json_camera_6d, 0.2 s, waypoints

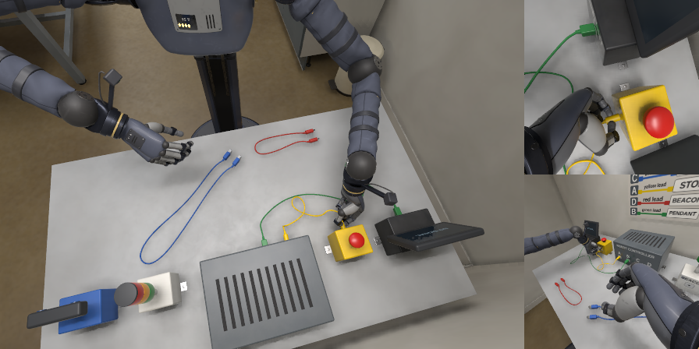R -201 -89 673, 53 -11 84, 61 74 -29, 26, tips 15 26 124, 21 67 125, 4 68 125, -12 68 122, -28 70 109. L 232 157 796, -49 81 32, -67 -11 -73, 1, tips 17 -35 105, 19 -57 108, 7 -45 63, -10 -42 56, -22 -41 51. Base. Camera 826, 2 -38 -92
{"right": {"position": [-0.201, -0.089, 0.673], "rotation": [0.588, -0.667, -0.458, 0.609, 0.738, -0.291], "gripper": 0.026, "thumb": [0.015, 0.026, 0.124], "index": [0.021, 0.067, 0.125], "middle": [0.004, 0.068, 0.125], "ring": [-0.012, 0.068, 0.122], "little": [-0.028, 0.070, 0.109]}, "left": {"position": [0.232, 0.157, 0.796], "rotation": [0.561, 0.570, -0.600, -0.670, -0.113, -0.734], "gripper": 0.001, "thumb": [0.017, -0.035, 0.105], "index": [0.019, -0.057, 0.108], "middle": [0.007, -0.045, 0.063], "ring": [-0.010, -0.042, 0.056], "little": [-0.022, -0.041, 0.051]}, "base": [0.000, 0.000, 0.000]}

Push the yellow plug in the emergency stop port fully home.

{"right": {"position": [-0.201, -0.087, 0.673], "rotation": [0.588, -0.664, -0.461, 0.608, 0.739, -0.290], "gripper": 0.026, "thumb": [0.015, 0.025, 0.124], "index": [0.021, 0.067, 0.126], "middle": [0.004, 0.068, 0.125], "ring": [-0.012, 0.068, 0.122], "little": [-0.028, 0.069, 0.109]}, "left": {"position": [0.232, 0.159, 0.793], "rotation": [0.562, 0.570, -0.600, -0.670, -0.112, -0.734], "gripper": 0.008, "thumb": [0.018, -0.029, 0.106], "index": [0.017, -0.066, 0.107], "middle": [0.007, -0.044, 0.071], "ring": [-0.010, -0.041, 0.064], "little": [-0.021, -0.040, 0.057]}, "base": [0.000, 0.000, 0.000]}
